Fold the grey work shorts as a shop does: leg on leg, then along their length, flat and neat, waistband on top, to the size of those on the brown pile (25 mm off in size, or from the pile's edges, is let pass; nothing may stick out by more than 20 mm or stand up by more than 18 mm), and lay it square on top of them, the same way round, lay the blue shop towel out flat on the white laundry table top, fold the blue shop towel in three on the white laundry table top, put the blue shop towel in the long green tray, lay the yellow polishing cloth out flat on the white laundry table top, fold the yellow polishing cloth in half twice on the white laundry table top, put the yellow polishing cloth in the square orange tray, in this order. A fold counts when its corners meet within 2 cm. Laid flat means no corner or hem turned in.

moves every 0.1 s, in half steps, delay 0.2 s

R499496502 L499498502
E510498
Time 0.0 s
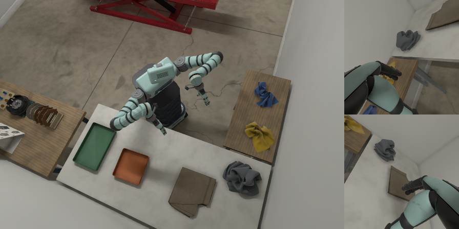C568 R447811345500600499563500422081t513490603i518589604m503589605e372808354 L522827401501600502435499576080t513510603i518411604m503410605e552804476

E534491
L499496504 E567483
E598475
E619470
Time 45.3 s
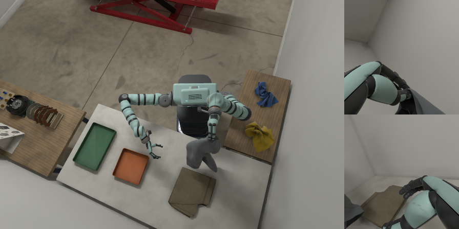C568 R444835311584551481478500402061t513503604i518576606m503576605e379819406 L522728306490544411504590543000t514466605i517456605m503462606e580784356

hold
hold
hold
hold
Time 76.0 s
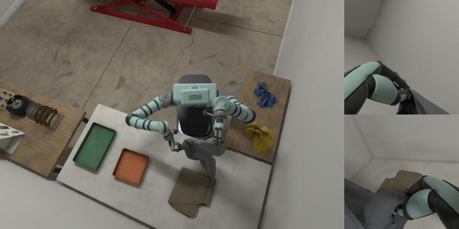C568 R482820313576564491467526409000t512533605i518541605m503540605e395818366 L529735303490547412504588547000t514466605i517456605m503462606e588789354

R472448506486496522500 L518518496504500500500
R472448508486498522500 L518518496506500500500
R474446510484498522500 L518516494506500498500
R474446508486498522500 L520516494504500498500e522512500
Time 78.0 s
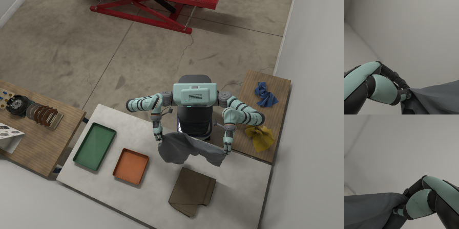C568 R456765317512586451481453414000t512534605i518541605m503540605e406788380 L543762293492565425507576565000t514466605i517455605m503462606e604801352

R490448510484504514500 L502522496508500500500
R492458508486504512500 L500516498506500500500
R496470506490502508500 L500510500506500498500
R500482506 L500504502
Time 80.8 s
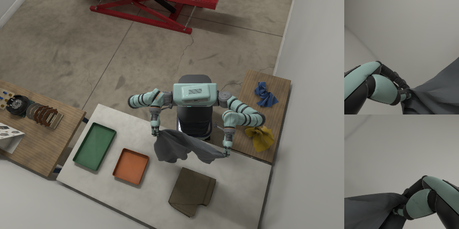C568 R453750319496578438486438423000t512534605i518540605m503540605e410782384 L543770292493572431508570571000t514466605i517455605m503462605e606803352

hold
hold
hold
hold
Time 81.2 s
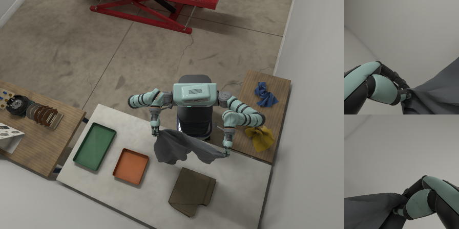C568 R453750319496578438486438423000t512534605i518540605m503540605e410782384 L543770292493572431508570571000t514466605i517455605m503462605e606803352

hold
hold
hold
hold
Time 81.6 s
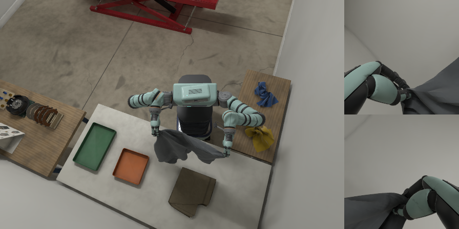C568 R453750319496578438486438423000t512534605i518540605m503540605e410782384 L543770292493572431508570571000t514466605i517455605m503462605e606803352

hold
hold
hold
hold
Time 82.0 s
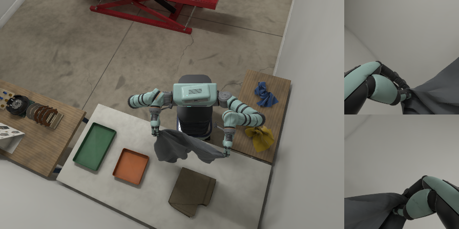C568 R453750319496578438486438423000t512534605i518540605m503540605e410782384 L543770292493572431508570571000t514466605i517455605m503462605e606803352

hold
hold
hold
hold
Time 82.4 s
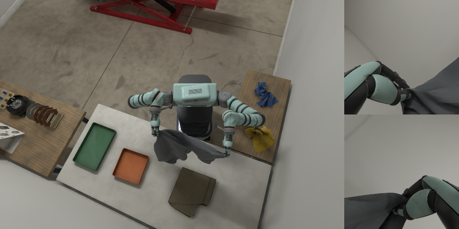C568 R453750319496578438486438423000t512534605i518540605m503540605e410782384 L543770292493572431508570571000t514466605i517455605m503462605e606803352

hold
hold
hold
hold
hold
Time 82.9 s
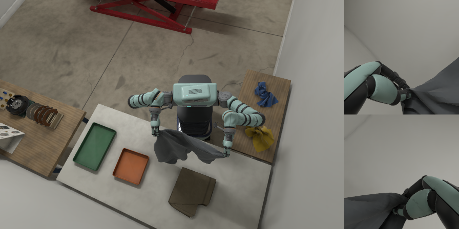C568 R453750319496578438486438423000t512534605i518540605m503540605e410782384 L543770292493572431508570571000t514466605i517455605m503462605e606803352

hold
hold
hold
hold
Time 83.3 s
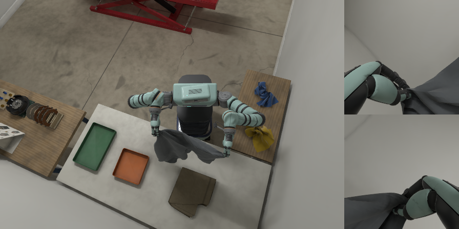C568 R453750319496578438486438423000t512534605i518540605m503540605e410782384 L543770292493572431508570571000t514466605i517455605m503462605e606803352

hold
hold
hold
hold
hold
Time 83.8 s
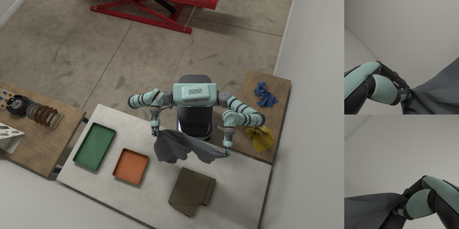C568 R453750319496578438486438423000t512534605i518540605m503540605e410782384 L543770292493572431508570571000t514466605i517455605m503462605e606803352

hold
hold
hold
hold
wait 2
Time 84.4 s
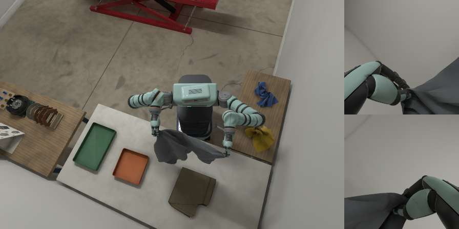C568 R453750319496578438486438423000t512534605i518540605m503540605e410782384 L543770292493572431508570571000t514466605i517455605m503462605e606803352

hold
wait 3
E500501
E500516
E500545
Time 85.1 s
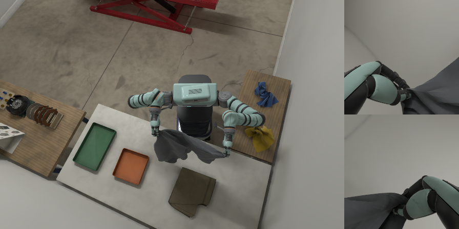C568 R453750319496578438486438423000t512534605i518540605m503540605e410782384 L543770292493572431508570571000t514466605i517455605m503462605e606803352

E500576
E500594
E500591
E500566
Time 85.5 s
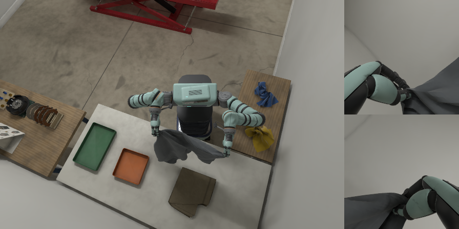C568 R453750319496578438486438423000t512534605i518540605m503540605e410782384 L543770292493572431508570571000t514466605i517455605m503462605e606803352

hold
hold
hold
hold
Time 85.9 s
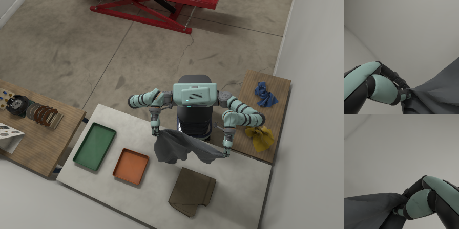C568 R453750319496578438486438423000t512534605i518540605m503540605e410782384 L543770292493572431508570571000t514466605i517455605m503462605e606803352

hold
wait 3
R504492500498500500500 L500510502502502502500
R510486497496500502500 L498524500504502504500
R518482493494500502500 L498538498506504504500
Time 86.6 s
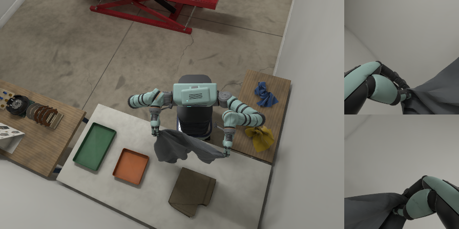C568 R453750319496578438486438423000t512534605i518540605m503540605e410782384 L543770292493572431508570571000t514466605i517455605m503462605e606803352

R524478493492500502500 L498546498510506505500
R525476491490500503500 L496548502510506507500
R521478491490500503500 L494548504510506507500e518520503
R517480491490500503500 L492550502510506505500
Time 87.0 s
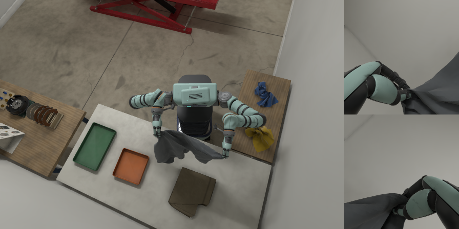C568 R457747316495576435486435426000t512534605i518540605m503540605e414781382 L542779291489575435508566574000t514466605i517455605m503462605e609806352

R515480491490500503500 L490548499510506505500
R517482491490500503500 L488548501510506507500
R516482495492500504500 L488548503512506507500
R518482495492500504500 L488542503512506507500
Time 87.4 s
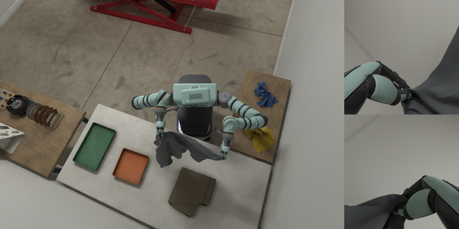C568 R461743313493570429488429430000t512534605i518540605m503540605e417779380 L541791291482579441508561579000t514466605i517455605m503462606e613811352

R518482495492500502500 L488540505512506509500
R516482495492500502500 L484540507511506511500
R516482497494500502500 L479540509511508511500
R516484497494500502500 L476540507513508511500
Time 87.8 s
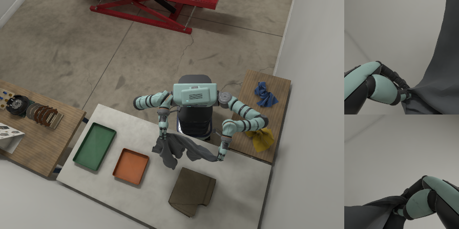C568 R465740311491566426490425435000t512534605i518540605m503540605e421778379 L538801292475582448509555583000t514466605i517455605m503462606e615815352

R516484497494500502500 L474540506513508511500
R516484497494500502500 L470538506513508513500
R518486499494500502500 L465538508513506513500
R518486499494500502500 L463540510513506513500
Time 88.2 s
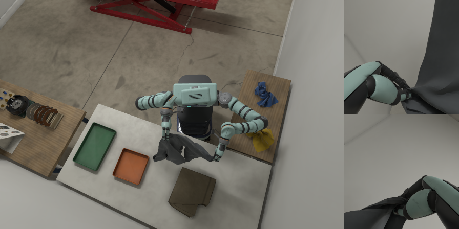C568 R468736309490563423491422438000t512534605i518540605m503540605e425777378 L532811293466584458509547588000t514466605i517455605m503462606e615819351

R518486497494500502500 L461538512511508513500
R516486497494500500500 L461536512511508513500
R516488499494500500500 L463530512511508511500
R510490501 L469522510510506509500
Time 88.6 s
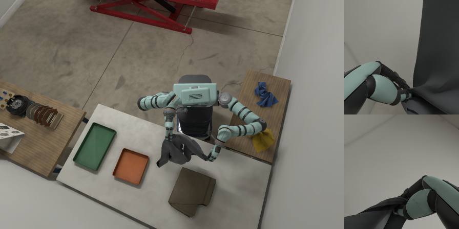C568 R473734308489560420492420441000t512534605i518540605m503540605e429776377 L524820295456584469510539591000t514466604i517455605m503462606e614823348

R506492502496502502500 L477514509508504506500
L488506507
hold
hold
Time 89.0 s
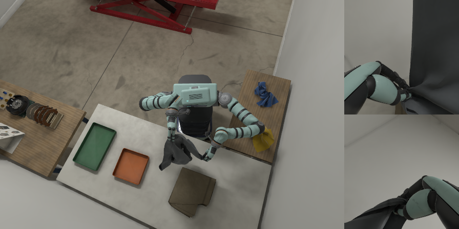C568 R475733306488557419492418444000t512534605i518540605m503540605e431775376 L517826297449583477511533594000t514466604i517455605m503462606e611827345

hold
Lt503468482i499520489m502510493
Lt500488496i500502499m500492501
Lt498524503i501473503m499464503
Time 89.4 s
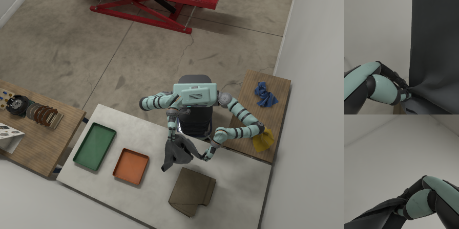C568 R475733307488557418492418444000t512534605i518540605m503540605e431775376 L517826297448583478512532594000t514466604i517455605m503462606e611827345

Lt499543500i500460500m499452500
Lt499546497i500462497m501461497
Lt500527495m502480496
Lt500511497m501493498
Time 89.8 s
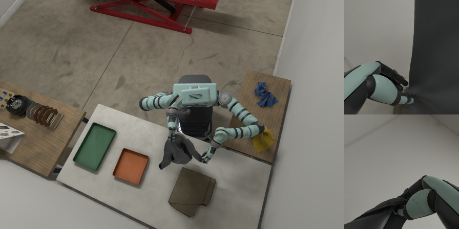C568 R475733307488557418492418444000t512534605i518540605m503540605e431775376 L517826297448583478512532594040t513484608i518431608m502431609e611827345

Lt500503499
Lm500499500
hold
hold
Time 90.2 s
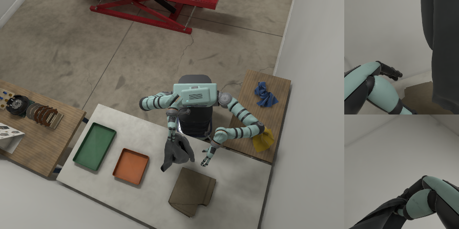C568 R475733307488557418492418444000t512534605i518540605m503540605e431775376 L517826297448583478512532594080t513510603i518414605m503411605e611827345

hold
hold
hold
Li500497499
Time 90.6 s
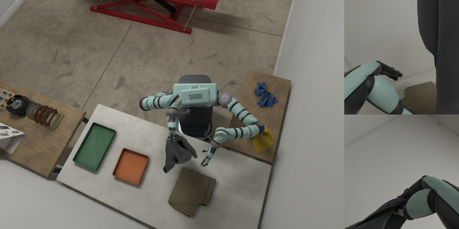C568 R475733307488557418492418444000t512534605i518540605m503540605e431775376 L517826297448583478512532594080t513511603i518414605m503411605e611827345

hold
hold
hold
hold
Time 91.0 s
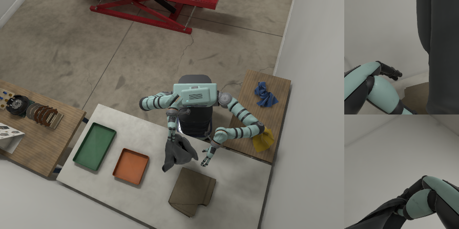C568 R475733307488557418492418444000t512534605i518540605m503540605e431775376 L517826297448583478512532594080t513511603i518413605m503411605e611827345

hold
hold
hold
hold
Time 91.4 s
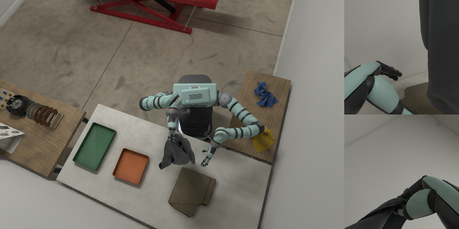C568 R475733307488557418492418444000t512534605i518540605m503540605e431775376 L517826297448583478512532594080t513511603i518412605m503411605e611827345

hold
hold
hold
hold
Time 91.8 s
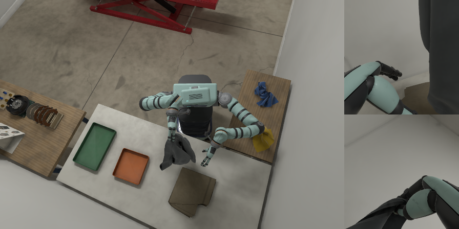C568 R475733307488557418492418444000t512534605i518540605m503540605e431775376 L517826297448583478512532594080t513511603i518412605m503411605e611827345

hold
hold
hold
hold
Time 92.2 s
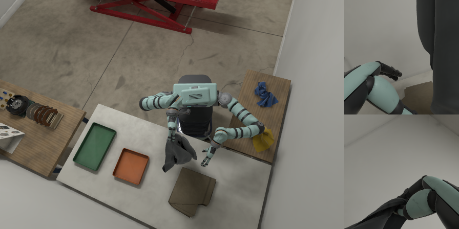C568 R475733307488557418492418444000t512534605i518540605m503540605e431775376 L517826297448583478512532594080t513511603i518412605m503411605e611827345

hold
hold
hold
hold
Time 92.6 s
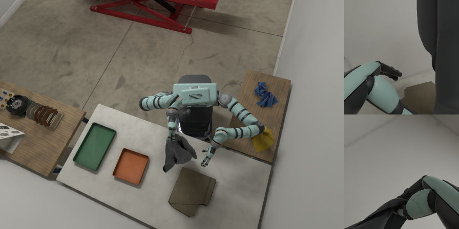C568 R475733307488557418492418444000t512534605i518540605m503540605e431775376 L517826297448583478512532594080t513511603i518412605m503411605e611827345

hold
hold
hold
hold
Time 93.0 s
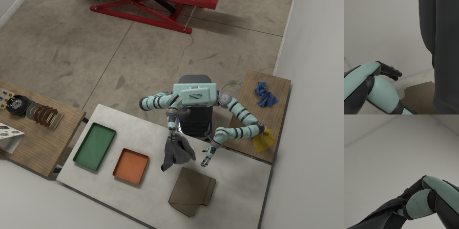C568 R475733307488557418492418444000t512534605i518540605m503540605e431775376 L517826297448583478512532594080t513511603i518412605m503411605e611827345

hold
hold
hold
hold
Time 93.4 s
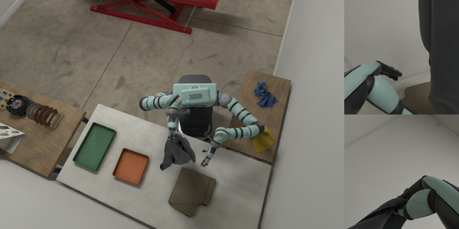C568 R475733307488557418492418444000t512534605i518540605m503540605e431775376 L517826297448583478512532594080t513511603i518412605m503411605e611827345

hold
hold
hold
hold
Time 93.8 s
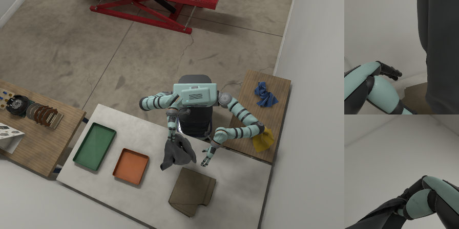C568 R475733307488557418492418444000t512534605i518540605m503540605e431775376 L517826297448583478512532594080t513511603i518412605m503411605e611827345

hold
hold
hold
hold
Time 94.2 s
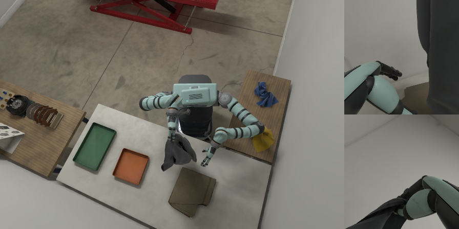C568 R475733307488557418492418444000t512534605i518540605m503540605e431775376 L517826297448583478512532594080t513511603i518412605m503411605e611827345

hold
hold
hold
L496498502
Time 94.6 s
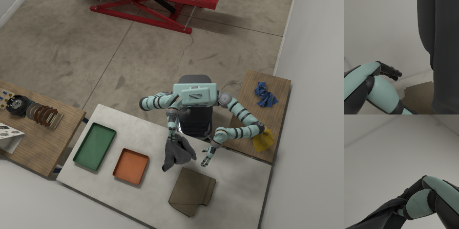C568 R475733307488557418492418444000t512534605i518540605m503540605e431775376 L517826297448583478512532594080t513511603i518412605m503411605e611827345

hold
L498496502
hold
hold
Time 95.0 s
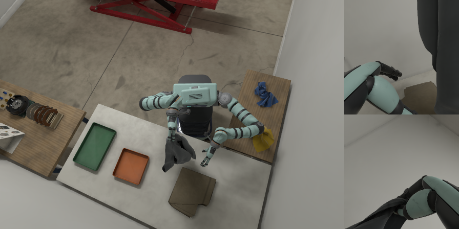C568 R475733307488557418492418444000t512534605i518540605m503540605e431775376 L516827297448583478512532594080t513511603i518412605m503411605e611827345

hold
L510498501504502504500
L524498497509506511500
L538498494513508515500
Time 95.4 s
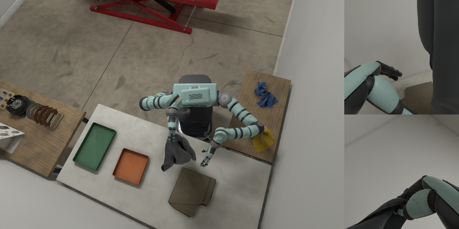C568 R475733307488557418492418444000t512534605i518540605m503540605e431775376 L516827297448583478512532594080t513511603i518412605m503411605e611827345

L545500491517510517500
L549498489519510519500
L549496491519510519500
L547496491519512519500
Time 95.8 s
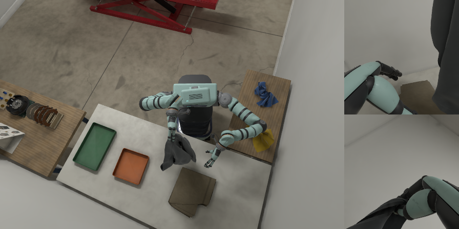C568 R475733307488557418492418444000t512534605i518540605m503540605e431775376 L524827295439579489514524596080t513511603i518412605m503411605e617830349

L547496491519512519500
L549498489519510519500
L547498489517510519500
L549498491517512517500
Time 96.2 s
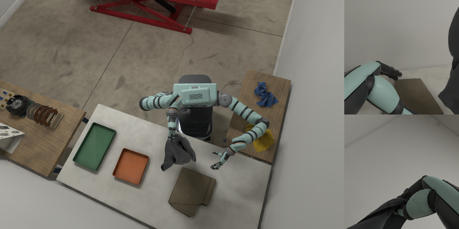C568 R475733307488557418492418444000t512534605i518540605m503540605e431775376 L535826293428569506520512597080t513511603i518412605m503411605e623834354

L549500493519512517500
L536500494515508515500
L524498495509506511500
hold
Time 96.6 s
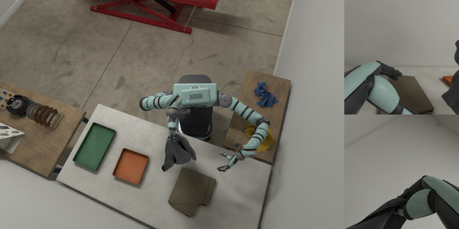C568 R475733307488557418492418444000t512534605i518540605m503540605e431775376 L546826290420556522527501596080t513511603i518412605m503411605e625839356

L500496502
L498496504
hold
hold
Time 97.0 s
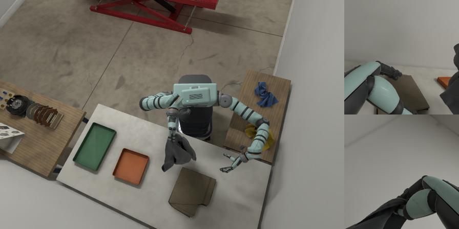C568 R476733306488557418492418444000t512534605i518540605m503540605e431775376 L549826289418551527530498595080t513511603i518412605m503411605e625840356

hold
hold
hold
hold
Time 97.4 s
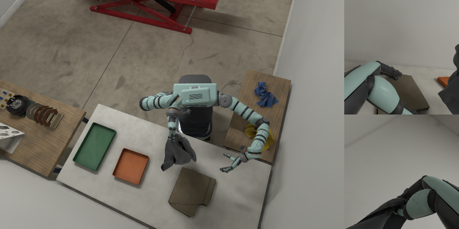C568 R476733307488557418492418444000t512534605i518540605m503540605e431775376 L549826289418551526530498595080t513511603i518412605m503411605e626840356

hold
hold
hold
hold
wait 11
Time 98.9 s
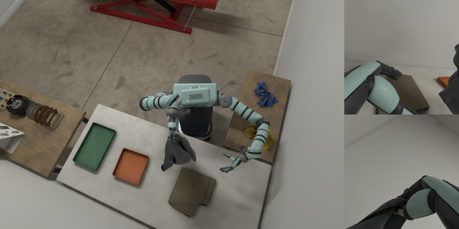C568 R476733307488557418492418444000t512534605i518540605m503540605e431775376 L549826289418552526530498595080t513511603i518412605m503411605e626840356

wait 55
R500496498 L488504507496494502500t500493502i500505501m500504500e506498506
R501494490 L475512513492488502500i500505501m500505500
R501494486498500500500 L471512516492484502500t500495501i500503500m500505500
R501494488 L471510516490484503500t500495501i500497499m500501500
